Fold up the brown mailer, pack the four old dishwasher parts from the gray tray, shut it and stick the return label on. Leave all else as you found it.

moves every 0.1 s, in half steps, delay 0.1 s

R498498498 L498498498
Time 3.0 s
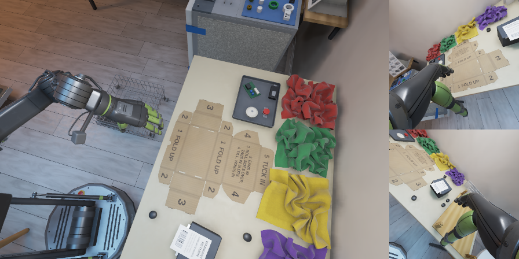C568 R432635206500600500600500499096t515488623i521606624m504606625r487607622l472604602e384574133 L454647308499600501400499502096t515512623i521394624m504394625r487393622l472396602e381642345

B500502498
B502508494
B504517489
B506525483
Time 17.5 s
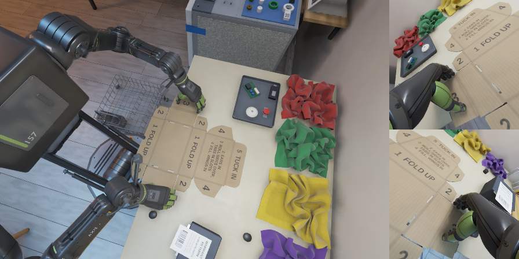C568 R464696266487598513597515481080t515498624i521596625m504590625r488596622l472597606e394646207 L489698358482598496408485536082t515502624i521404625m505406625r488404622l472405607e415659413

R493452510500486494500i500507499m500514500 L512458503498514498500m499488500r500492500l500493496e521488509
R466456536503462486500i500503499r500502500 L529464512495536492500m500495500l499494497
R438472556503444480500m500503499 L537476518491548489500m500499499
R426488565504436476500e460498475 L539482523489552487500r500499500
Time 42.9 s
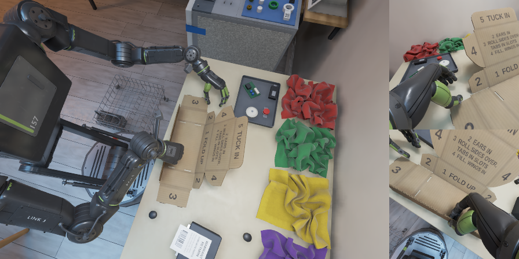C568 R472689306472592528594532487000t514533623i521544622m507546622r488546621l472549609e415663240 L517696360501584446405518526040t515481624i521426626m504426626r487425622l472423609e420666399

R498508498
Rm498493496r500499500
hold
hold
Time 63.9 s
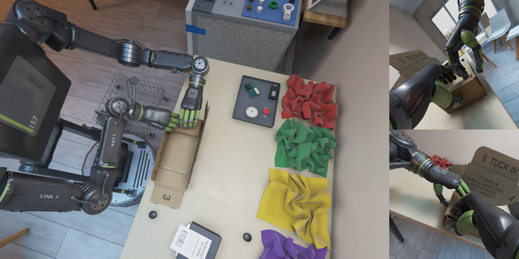C568 R471683337526592529594483471024t515527624i521567625m504566626r488567621l473569609e417665259 L487689335487585448521553582049t515485624i521421625m504421625r487420622l473418609e430660395

L498504496512500497500i500505500r500505500
Rm500503501 L498506496516500495500t500501500i500505500m500505500r500505500l500505500
L498508496516500495500i500505500m500505500r500505500l500505500
R499496486498498504500 L498508498516498497500i500505500m500505500r500505500l500505500
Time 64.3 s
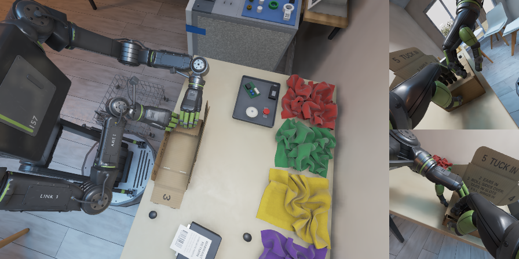C568 R471683337526592529594483470024t515527624i521566625m504567626r488567621l473569609e417665259 L487691335490590458522544587041t515484624i521428626m505428625r487427622l473426609e430659396

R500476468494496506500m501503501 L498508500516500495500t500498500i500501500m499500500r500506500l500505500
R514466439483488511500m501499499 L498510500518500495500t500491499i500503499m500501499l500504500
R530474412469478520500m500498499e540456440 L498510500518500495500t500492499
R540496402462472526500i500501500e540448435 L498510500518500495500t500493499i500505499m500502500l500503500
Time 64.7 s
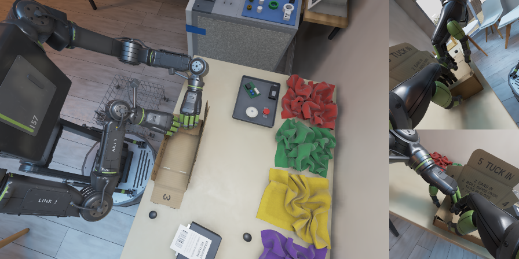C568 R473680328519596521597486478024t515527624i521566625m504568626r488567621l473569609e419663254 L487692335492594468523533591035t515479624i521430625m504429625r487432622l473431609e431659396

R540518406462472524500e530454444 L498510502516500495500t500496500
R526554436473482516500m500499500e504482462 L498510502516498497500i500504500m500502500r500502500l500502500
R510590473488492507500e481514483 L498510502518498497500t500497500i500504500m500503500l500502500
R498588494e476524496 L498510504518500495500t500497500i500504500m500503500l500502500
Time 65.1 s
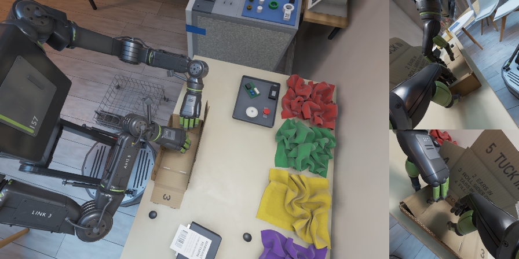C568 R480688310503600500600497496024t515527624i521567625m504567626r488567621l473569609e424655242 L487694336495598479523521595028t515475624i521433625m504431625r487433622l473433609e431658397

R496556500 L498510504516500495500t500495499i500505499m500503500r500502500l500503500
R498524500 L498504506502500500500t500494499i500506499m500503500l500503500
L499500508482500505500t500493499i500506499m500504500
Rt502500500 L501500510467500510500t501493499i500507499m500504499r500502499l500502500
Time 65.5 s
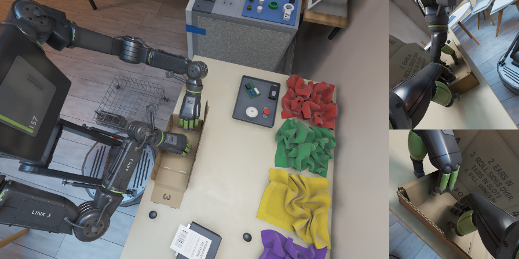C568 R480697310503600500600497497024t514527624i521567625m504566626r488567621l473569609e421658242 L487695337497599484524516596021t515471623i521435625m504434625r487435622l472437609e432657397

L501498510463500510500t501492498i500508498m500505498l500502500
L501498510465500508500t501491498i499509498m500505499l500501500
L501498510467500508500t501490497i499508498l501502499
Rt503501501 L503496510471500508500t502490497i499509498m500504499l501503499
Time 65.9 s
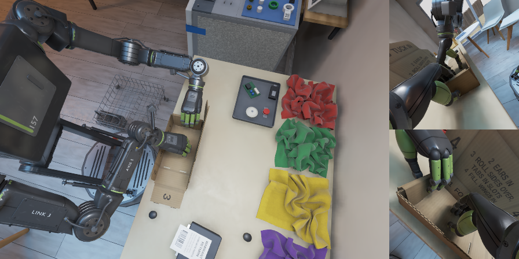C568 R480697310502600500600498497024t514527624i521566625m504566626r488567621l473569609e421658242 L487695338489590457522545587015t515468623i521438625m504437625r487436621l472436610e430660396

L503496508474500506500t502488497i500510497m500505498r500501500
L502494504482500503500t502488497i500511497
Lt502486496
Rt501498501
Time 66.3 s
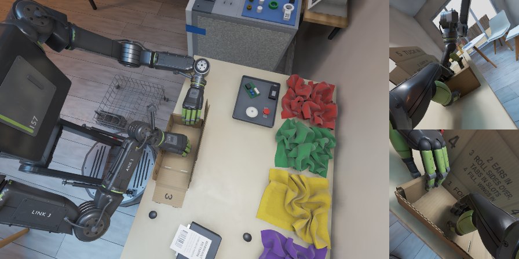C568 R480697310502600500600498497023t515529624i521566625m504566626r488567621l473569609e421658242 L487695339486583446521556581013t516468623i521440625m504439625r487437621l472435610e431660394

L500496500t501484495i499510496r500501500
Lt501483494i499511496m500504499r500502500
Lt502482494
Rt501497501 L498496494516498495500t502481493i499512495r500502500
L495496488543498489500
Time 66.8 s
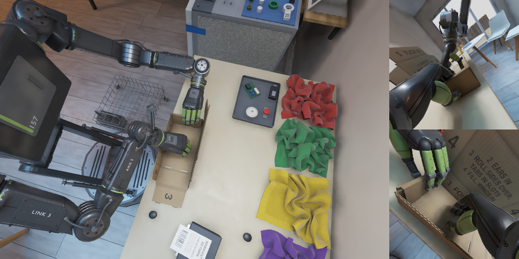C568 R480697310503600500600497497023t515529624i521566625m504566626r488567621l473569609e421658242 L487695339487584448521554582012t516467623i521440625m504440625r487438621l472435610e431660394

L493498484555498488500t502477492i499515495m500507498r501503499
L493502484553498487500t502476491
R494512498t502496500 Lt503473490i500514495r500502499
L498502496498500500500t503470488i500515495m501506498
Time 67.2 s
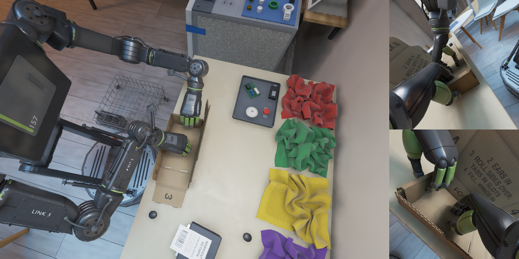C568 R480697311503600500600497497023t515529625i521566625m504566626r488567621l473569609e421658242 L487695338496598482524519595010t515468624i520443625m504443624r488441620l473439609e431658397

L500502502476500506500t503469486
L500500506467500510500t503468486i499516494r500501500
Rt501496501 L500500506465502510500
L500500506465502508500t503468485i498517492m500507496r500502500
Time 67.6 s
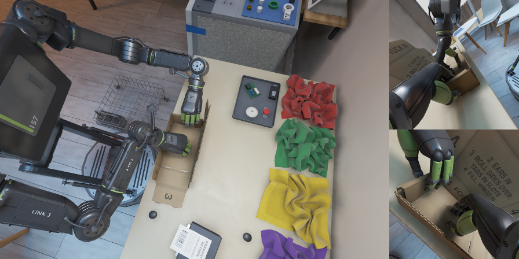C568 R480697310503600500600497497023t515528624i521566625m504566625r488567621l473569609e421658242 L488695338491594466522535591008t516466623i522443625m504442625r488441621l473439609e431659397

Rt501495502m500501500 L498498504469500508500
L498498502474500506500t503469485i498517492m500507497r501503499l500503499
Ri501500500 L500496500482500505500
L500496500t504467484i499519492r500504499l501504499
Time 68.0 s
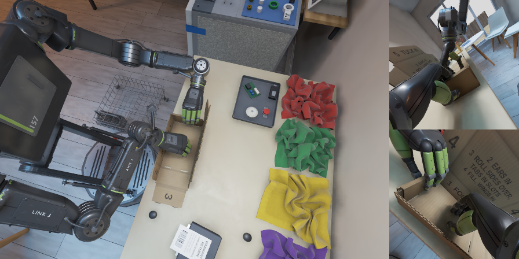C568 R480697310503600500600497497023t515528624i521566625m504567626r488567621l473569609e421658242 L487695339487585449521553582006t515465623i520443624m504444624r488442621l472436609e431660395

L500496500492498501500t505466483r500503499
Rt501494501 Lt505465482i501520491r500503499l502504499
Ri499500500
L498496496506498498500
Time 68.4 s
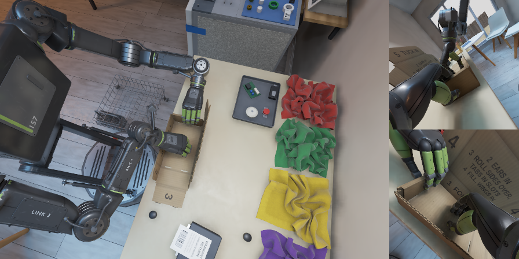C568 R481697310503600500600497497024t516527624i521566625m504567626r488567621l473569609e421658242 L488695339488585449520553583006t518466623i527444624m504445624r488443621l474436609e431659394

Rt500494501 L492498493526500494500i492518492r500503499l499503500
L489500491537502490500
R492510499t500496501 L491502489539500489500e505488514
R494494498 L495504488537500490500i499518492r501504498l500502500
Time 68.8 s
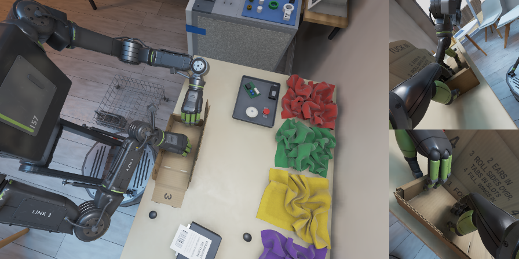C568 R481697311503600500600497497025t515527624i521566625m504567626r488567621l473569609e421658242 L487695339492595470523531592004t515464623i520445624m504444624r487443621l473439609e431659397

R494468498 L497508488533500492500
R496432502500502496500t500499500 L497508492522498493500t505466482i501521491m501509496l499501500
R495406510500502494500t499503499 L496508498510498497500
R481422539497510482500t499504499e526486538
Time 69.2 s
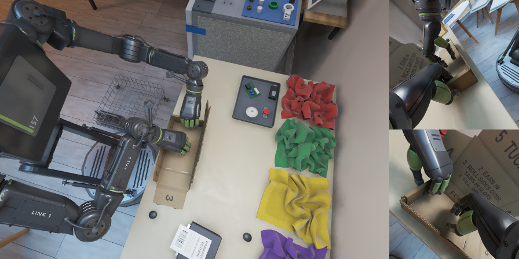C568 R480688311504600500600496496028t516524625i521566625m504567626r488567621l473569609e423657242 L488696337498599489524511596003t515463623i519445624m504445624r488444620l473440609e432656398

R461458572494520466500e515506575 L496508502
R452486595493524457500e503518604
R455498601493524457500e508504615
R474504586496518470500e510490599
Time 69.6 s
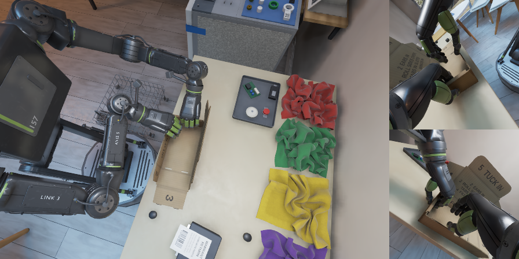C568 R473680326527596494594472483025t515527624i521566625m504567626r488567621l473569609e426657256 L488696337498599489524511596003t515463623i519445624m505445624r488444620l473441609e432656398

R496512566499508486500e503490570
R504512536
R501506512
hold
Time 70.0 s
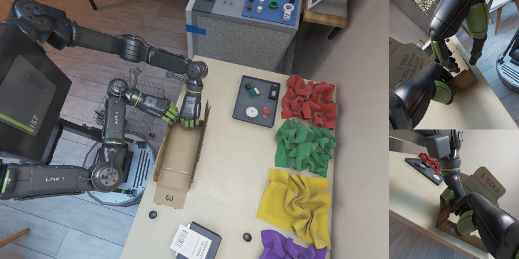C568 R472682339536593491590462477025t515527624i521566625m504567626r488567621l473569609e427655272 L488696337498599489524511596003t515463623i519445625m505445624r488444620l473441609e433656398

R498498498
Lt503466482m500508497r500502500l500501500
R498502496500496500500 Lt502473488i501516493m500505498r500501500
R501510492500494500500 Lt501480492i501512495m500503499
R501516492500496500500 Lt500484495i500509497m500502500r500501500
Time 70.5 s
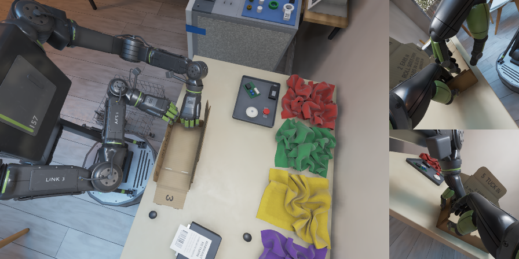C568 R472682339536593491590463479025t515527624i521566625m504567626r488567621l473569609e427656272 L488696337498599489524511596003t515463623i520445625m504445624r488444620l473441609e432656398

R498516496 Lt499487496i499507498m500501500r499500500
R498522498i501500500 Lt499489497i499506498
R500528496 Lt499491497i499506498m500501500
R500530496 Lt500492498i499505498r501500500
